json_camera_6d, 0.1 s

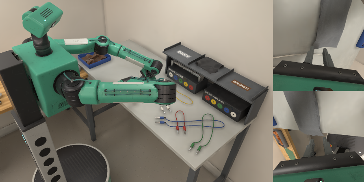R -131 28 1544, -37 33 87, 52 85 -10, 27. L 39 -69 1663, -40 38 83, -55 -83 12, 27. Base. Camera 1891, 0 -77 -64
{"right": {"position": [-0.131, 0.028, 1.544], "rotation": [0.770, -0.410, 0.489, 0.516, 0.851, -0.100], "gripper": 0.027}, "left": {"position": [0.039, -0.069, 1.663], "rotation": [-0.732, 0.410, -0.544, -0.549, -0.827, 0.116], "gripper": 0.027}, "base": [0.000, 0.000, 0.000]}

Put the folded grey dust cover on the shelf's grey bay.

{"right": {"position": [-0.121, 0.009, 1.527], "rotation": [0.764, -0.418, 0.491, 0.526, 0.845, -0.099], "gripper": 0.034}, "left": {"position": [0.041, -0.089, 1.640], "rotation": [-0.728, 0.409, -0.551, -0.577, -0.799, 0.170], "gripper": 0.033}, "base": [0.000, 0.000, 0.000]}
